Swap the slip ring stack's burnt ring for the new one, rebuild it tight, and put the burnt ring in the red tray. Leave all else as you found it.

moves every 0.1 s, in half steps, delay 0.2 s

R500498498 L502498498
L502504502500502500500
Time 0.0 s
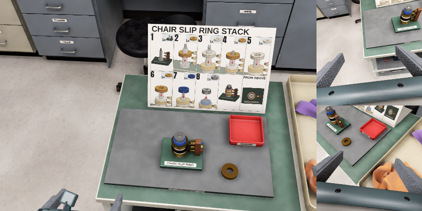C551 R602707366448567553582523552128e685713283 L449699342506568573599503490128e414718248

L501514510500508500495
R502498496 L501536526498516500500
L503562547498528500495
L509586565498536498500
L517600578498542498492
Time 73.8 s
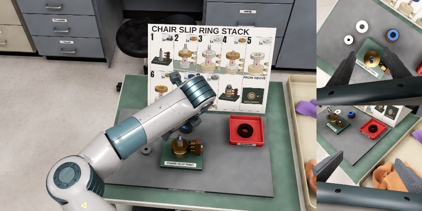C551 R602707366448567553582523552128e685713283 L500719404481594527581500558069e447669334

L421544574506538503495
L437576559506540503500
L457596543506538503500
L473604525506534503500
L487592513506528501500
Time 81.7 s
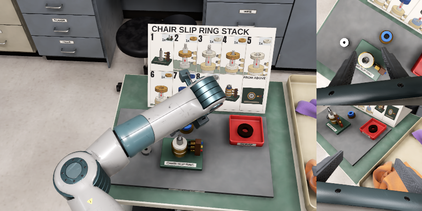C551 R602707366448567553582523552128e685713283 L506718407479592532584500554061e450669336

L523562583504552500500
L518584556504550500500
L512594536504546500500
L508584519502536500500
L505566507502526500505
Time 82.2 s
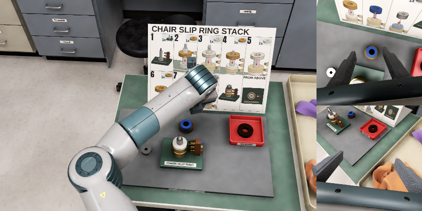C551 R602707366448567553582523552128e685713283 L510728425491592537597501522066e456671340

L504538500
hold
hold
hold
hold
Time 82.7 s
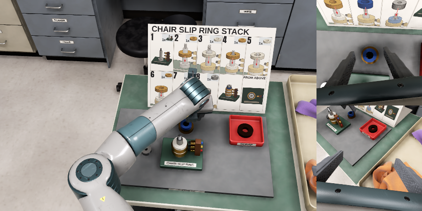C551 R602707366448567553582523552128e685713283 L511738427496592539600501508071e455676339

L502498498500500500503
hold
L502498498500500500494
hold
hold
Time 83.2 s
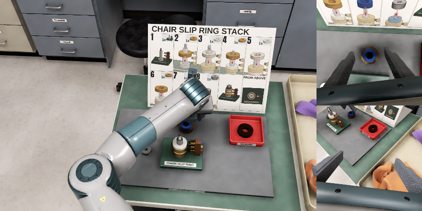C551 R602707366448567553582523552128e685713283 L511738427496592539600501508071e455677339

L500508496
L500520496
L500538496
L498548498
L500544498
L500534498
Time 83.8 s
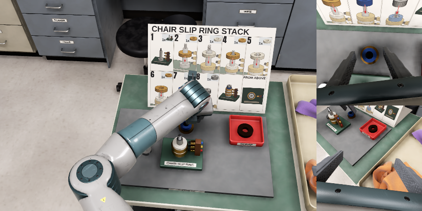C551 R602707366448567553582523552128e685713283 L511741427496592539600500508068e455678338

hold
L500508496
hold
L500500496500500500472
hold
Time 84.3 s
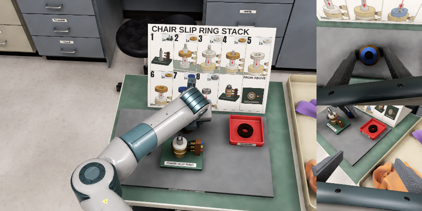C551 R602707366448567553582523552128e685713283 L511748427496592539600501508068e455681338

L502496498
hold
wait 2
L500486498
L500470498502496500500
L498442496502488500500
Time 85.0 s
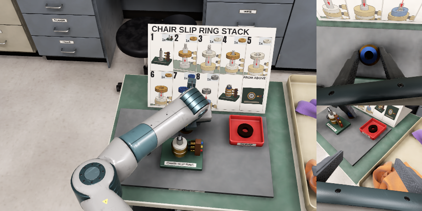C551 R602707366448567553582523552128e685713283 L511748427496592539600501508051e455681338

L499414492502478500500e509464509
L498388486500470500500e515448514
L494374479500462500500
L492372465500458500500
L488380448500454500500
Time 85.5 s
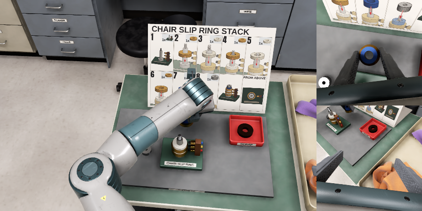C551 R602707366448567553582523552128e685713283 L510735426492592539598500520051e455676339

L481406421500454500500
L475434401500454500500
L474466388500458500500
L474490390500462500500
L481508415498470500500
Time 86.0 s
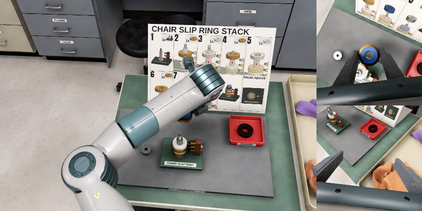C551 R602707366448567553582523552128e685713283 L507716413481592535587499548051e454667339

L486516442498478502500
hold
L498506484
hold
L501498494
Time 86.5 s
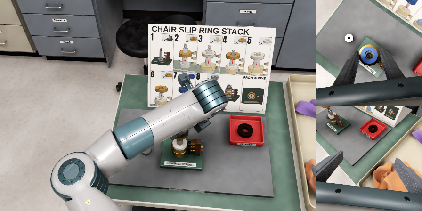C551 R602707366448567553582523552128e685713283 L504717400475592531578500563051e449668335

hold
hold
L502506496
L502516496
L500528496
L500532498
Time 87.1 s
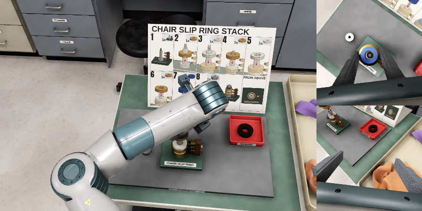C551 R602707366448567553582523552128e685713283 L504718400475592530578500563051e449669335

L500530498
L500526498
L500526496e500504500
L502528496e500506500
L502524496
